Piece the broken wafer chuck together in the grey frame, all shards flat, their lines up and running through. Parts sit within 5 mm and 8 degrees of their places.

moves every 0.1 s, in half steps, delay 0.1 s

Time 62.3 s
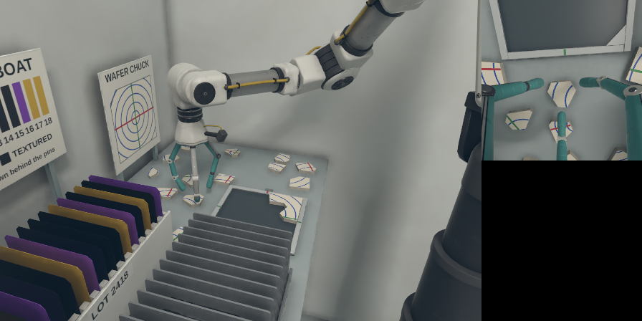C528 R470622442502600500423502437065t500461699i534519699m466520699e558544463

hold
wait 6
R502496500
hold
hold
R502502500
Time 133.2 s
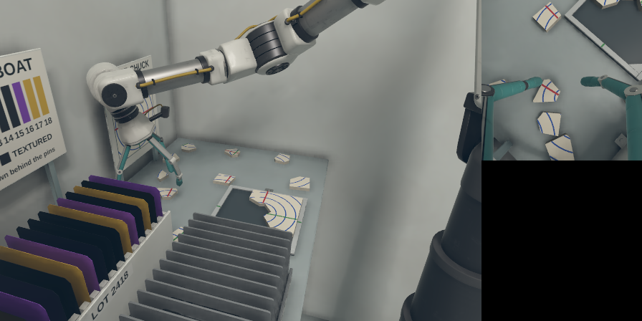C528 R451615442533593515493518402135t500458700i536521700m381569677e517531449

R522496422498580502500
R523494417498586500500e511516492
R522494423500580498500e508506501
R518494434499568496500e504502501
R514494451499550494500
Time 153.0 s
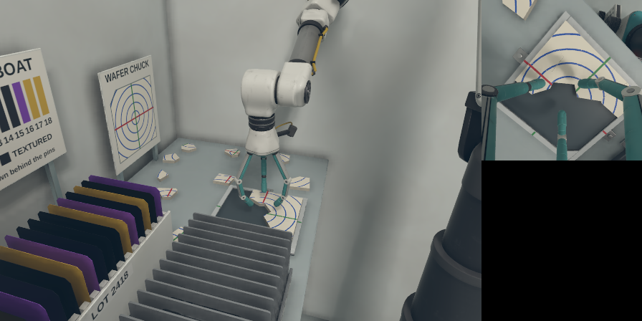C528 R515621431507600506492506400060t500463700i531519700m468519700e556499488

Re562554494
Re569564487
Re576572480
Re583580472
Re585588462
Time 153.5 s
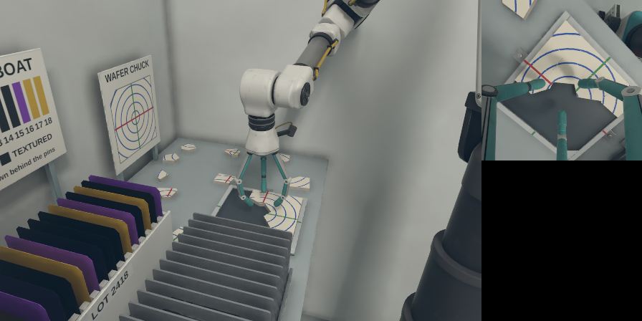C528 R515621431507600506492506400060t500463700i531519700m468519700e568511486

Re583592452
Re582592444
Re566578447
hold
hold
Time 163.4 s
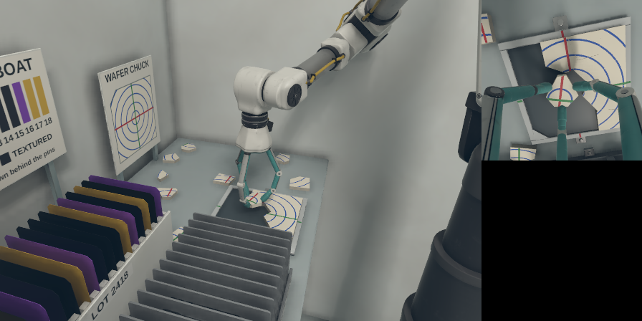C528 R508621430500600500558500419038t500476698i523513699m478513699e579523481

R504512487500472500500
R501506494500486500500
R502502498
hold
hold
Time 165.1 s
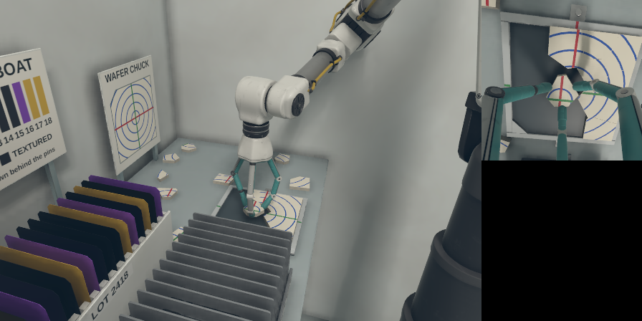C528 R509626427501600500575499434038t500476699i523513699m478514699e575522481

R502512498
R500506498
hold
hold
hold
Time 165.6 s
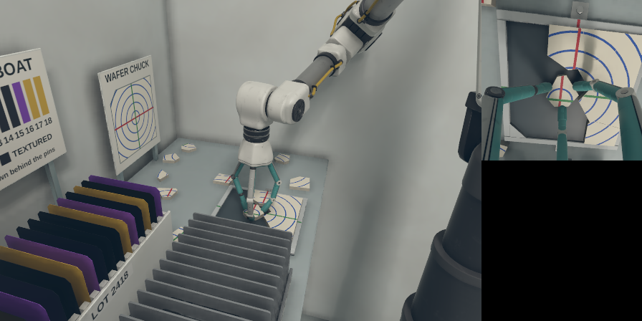C528 R508628427500600500575500434041t500475699i524514699m477514699e576524481

Rt500508498i486494496m514493496
Rt500503499i495498499m505498499
Rt500499500i501500500m499500500
Rt500499500i501501500m499501500
Rt500498500i501501500m499501500
Rt500498500i502501500m498501500
Rt500497500i502501500m498501500
Rt500497500m498501500
R502498498502502498500t500497500m498501500
R502496498504510489500
R500494498506518477500m499500500
R498494498509524468500i501500500e453540473
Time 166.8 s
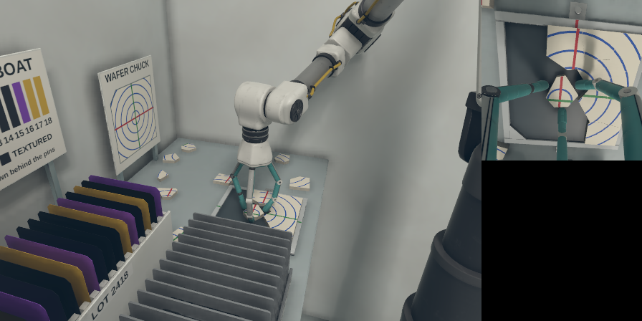C528 R509628427503600501573498432049t500469699i527516699m473516699e575524480

R496492499511526466500
R502492498508518472500
R508494501
R517494503
R523496506
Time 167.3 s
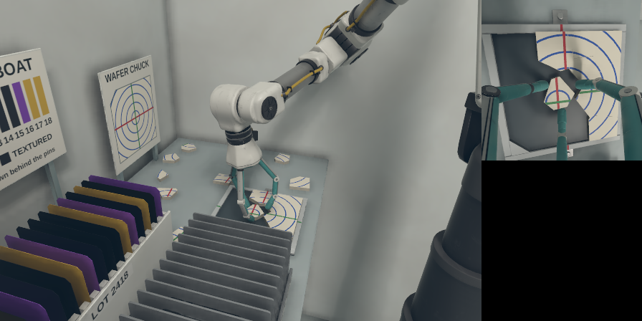C528 R510627428521598504563490423050t500469699i528516699m473516699e567531475

R525496506
R525498506
R519498505
R515498504
hold
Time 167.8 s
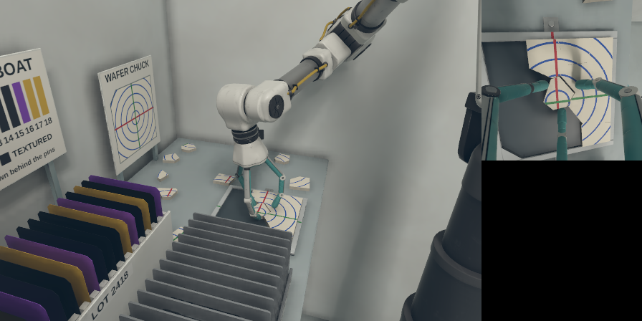C528 R514627429521598504563489423050t500469699i528516699m473516699e569528477

hold
hold
R500486498502510502500t500496500i503502500m497501500
R498476498505524503500t500490500i508505500m491505500
R503468504511552504500e527500502
R510468513515578506500m495503500e546508497
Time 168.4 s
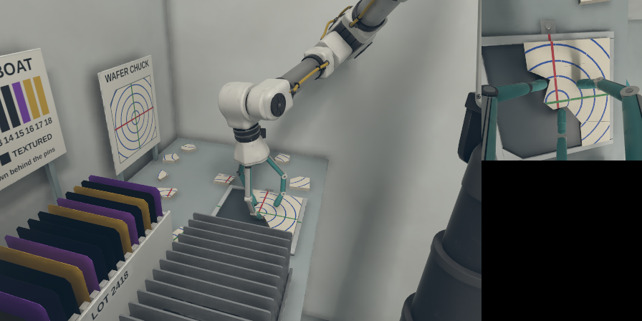C528 R514626429521598504559490420059t500464699i531518699m469518699e570528478

R520472523520600509500e567516489
R527480530522612509500e582522483
R532486535522618509500e591530473
R534492537522620509500e596536464
R534496537522620509500e598542454
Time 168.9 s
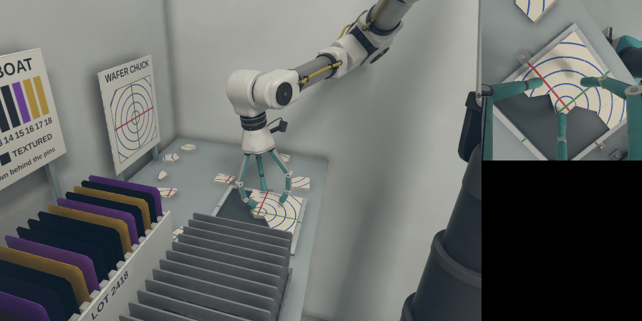C528 R517621434518598503499503400069t500459699i535520699m464521699e583531475

R536498537520620509500
R536498537520620509500
R536498537518620509500
R534498537517620507500
R536498537515620508500
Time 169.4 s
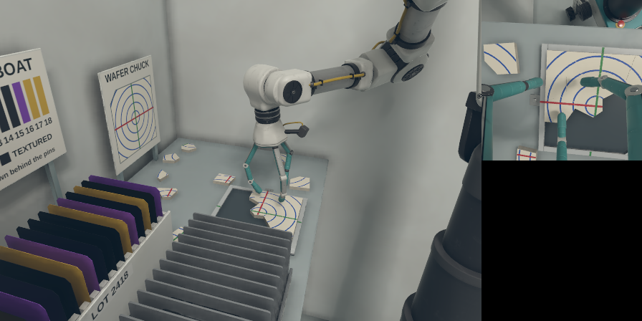C528 R524621441514599502426512434069t500459699i535520699m464521699e601540464

R534498535515622508500
R534498535513622508500
R534498535513622508500
R534498535511620506500
R536498535511620506500
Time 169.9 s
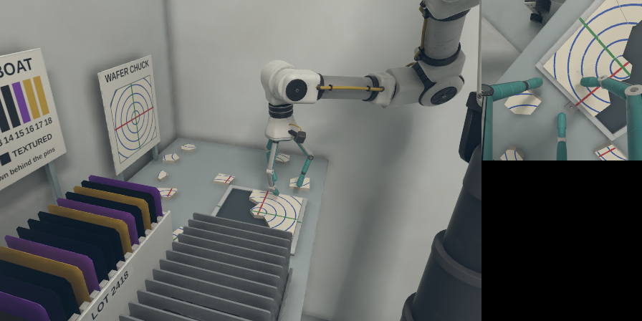C528 R529621448510599501401510504069t500459699i535520699m464521699e615549446

R536498535509620507500
R536500535509622507500
R534500535507622507500
R534500535507622505500
R534500535505620505500
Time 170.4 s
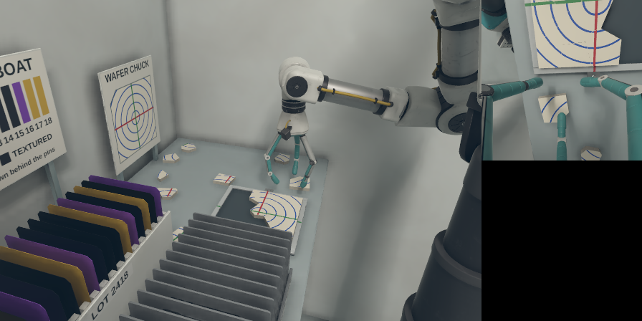C528 R536621455506600500436503577069t500459699i535520699m464521699e618558424

R534500535505620505500
R534504533505618503500
R529508528503606504500
R524510520503592504500
R514512514502568502500
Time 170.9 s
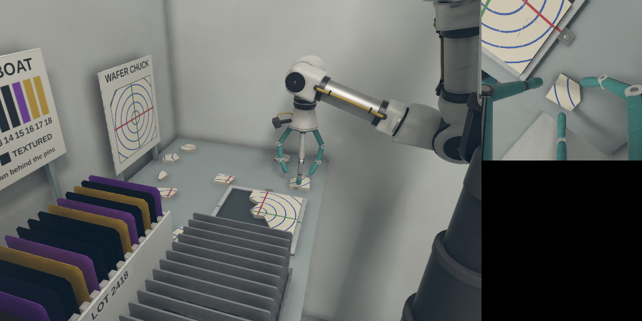C528 R543621463501600499521500598069t500459699i535520699m464521699e611565405

R509512507502548502500
R504508501500528500500
hold
R500500498
hold
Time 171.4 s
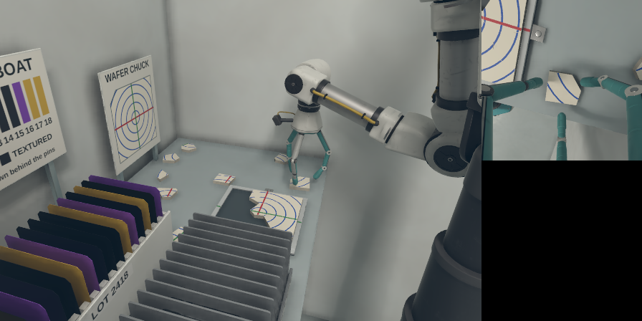C528 R545624465500600499552501585069t500459699i535520699m464521699e605568398

hold
hold
R500504498
R500512498502498500500
R500520498
R500526498
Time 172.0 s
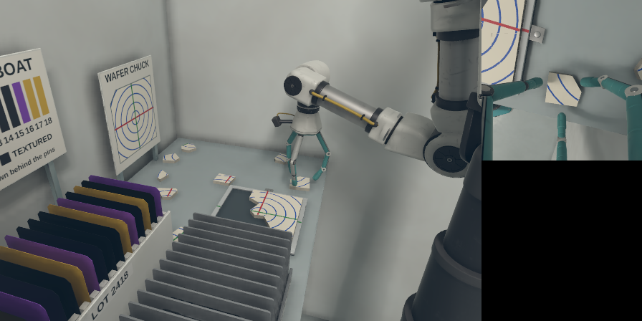C528 R544625465500600500552500585069t500459699i535520699m464521699e605568398

R500524498
R500518498
hold
hold
R500500498
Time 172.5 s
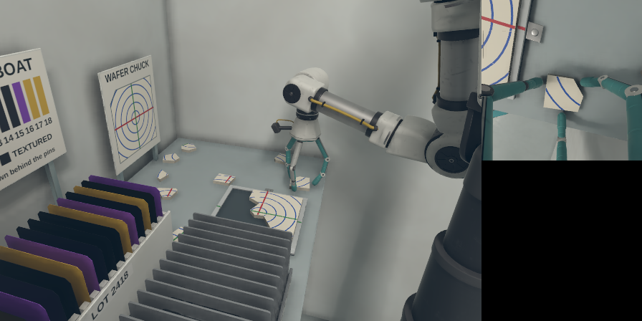C528 R544629465500600500552500585069t500459699i535520699m464521699e605568397

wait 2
Rt500504500i496498500m504498500
hold
Rt500504500i496498500m504498500
Rt500504500i496498500m504497500
Ri496498500m504497500
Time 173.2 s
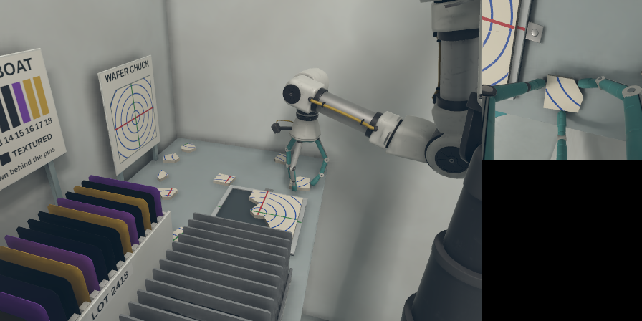C528 R544629465500600500552500585060t500463699i531518699m468519699e605568397

Rt500504500i496498500m504498500
Rt500500501i499499500m501500500
Rt500505499i493496498m508496498
Rt500510498i486492497m514492497
Rt500514496i482490495m518489495
R500488498500498500500t500512497
R500472498500496500500m517491496
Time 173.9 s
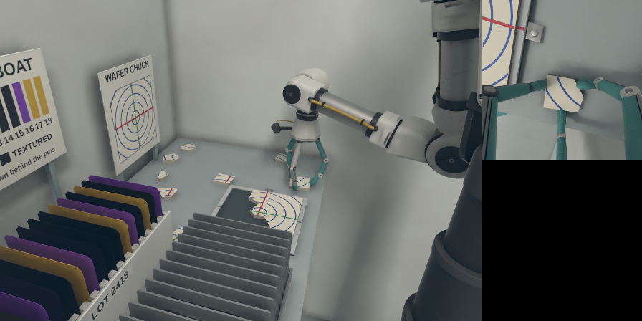C528 R544629465500600500552500585053t500468698i529517699m471516699e605568397

R491460493500474500500i483489496e513496530
R476454488500442500500e527490554
R458458480500410500500e535484577
R444468477500390500500e531480594
R435480472500382500500e523476602
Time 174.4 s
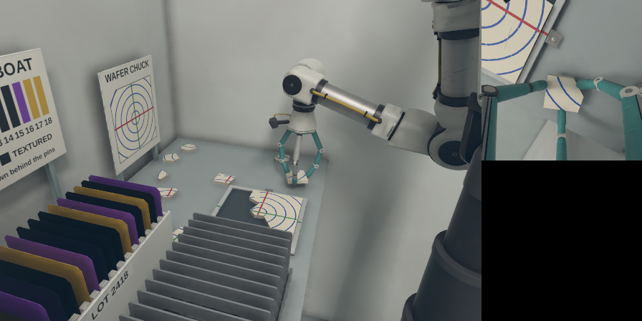C528 R540622463500600501522499598053t500468698i529517699m472516699e608566403

R432490470498378500500e514474609
R430496469498378500500e506470612
R430498469498378500500
R430498469498378500500
R430498469498376500500
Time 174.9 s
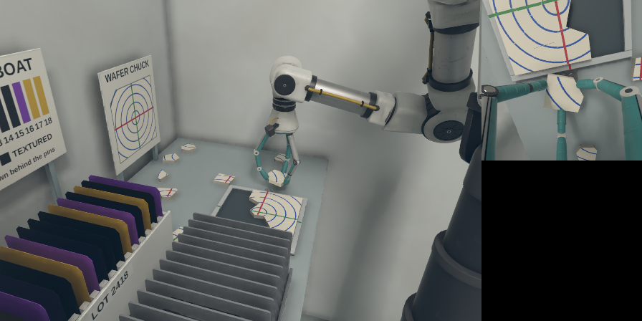C528 R526621458500600501442500582053t500468698i529517699m472516699e612561424

R430498469498376500500
R430498469498376500500
R430498469498378500500
R430498469498378500500
R430498469498378500500
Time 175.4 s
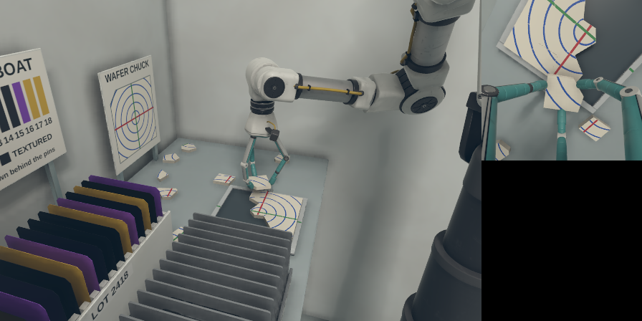C528 R512621452500600500401500510053t500468698i529517699m472516699e604553447

R430498471498378500500t500511498i482490495m517492496
R435502472498384500500
R446508476498396500500
R459512482498418502500
R478514487500440502500
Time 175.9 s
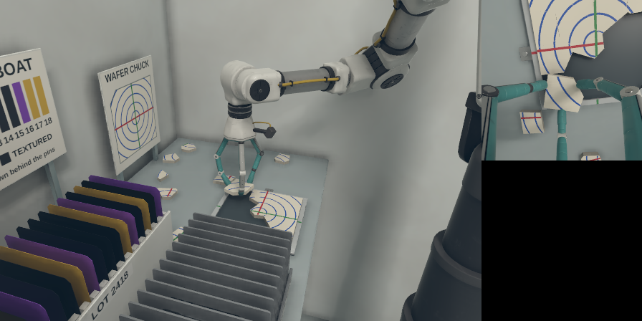C528 R499622447501600500423501436053t500468698i529517699m472516699e589543465

R491512493500462502500
hold
hold
hold
hold
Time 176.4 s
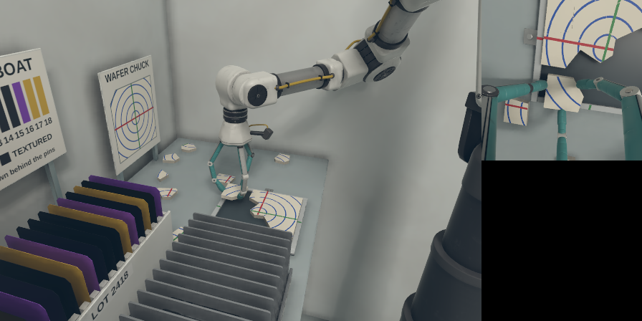C528 R496624446500600500439500421053t500468698i529517699m472516699e585540469

hold
R502504498
R502510498
R502514500
R502512500
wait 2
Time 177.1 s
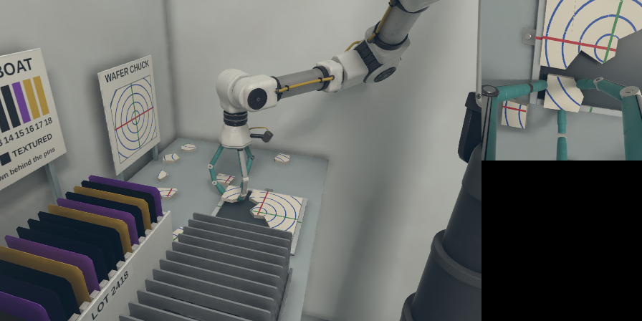C528 R497626446500600500439500421053t500468698i529517699m472516699e585540468

R502500498
hold
hold
hold
Rt500506499i491495498m509496498
Rt500501500i500500501m500500501
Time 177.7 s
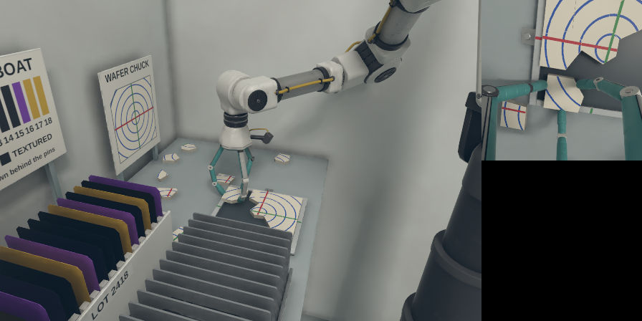C528 R497627446500600500439500421053t500467698i529517699m472516699e585540468

Rt500499500i501500500m499500500
Rt500498500i501501500m499501500
Rt500498500i501501500m499501500
Rt500498500i502501500m498501500
Rm498501500
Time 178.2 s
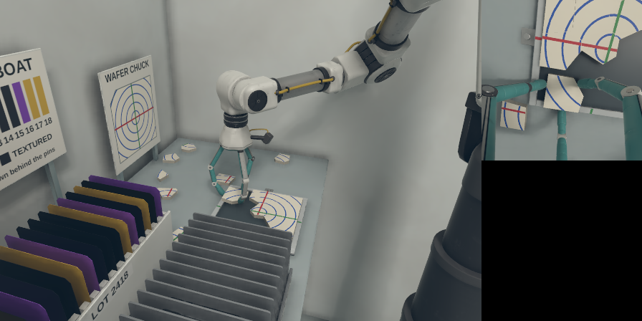C528 R497627446500600500439500421058t500465699i531518700m470518699e585540468

Rt500498500m497501500
Rm498501500
Rt500498501i501500500
R502496498504502499500
R502496498512508496500
R504496497521514493500
R505496495525518492500
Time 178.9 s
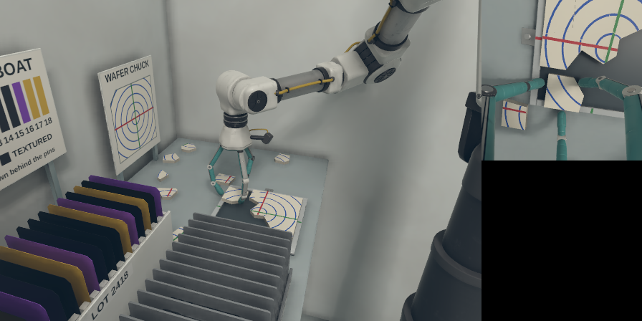C528 R497627446501600502438502422064t500461700i533519700m467519699e584541468

R506494497523516492500
R508496501
R513498506
R520498511
R523498515
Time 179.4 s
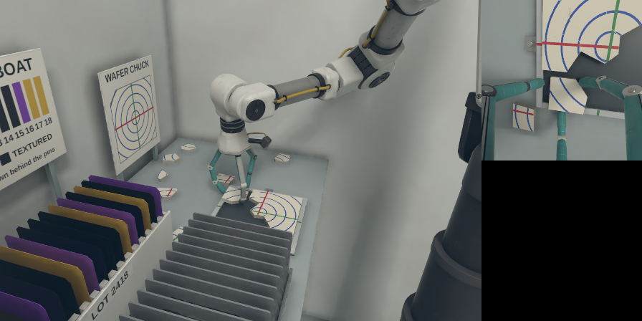C528 R498627447506599514431514429064t500461700i533519700m467519699e580543466

R525498516
R520498513
R516496510
hold
R507498503
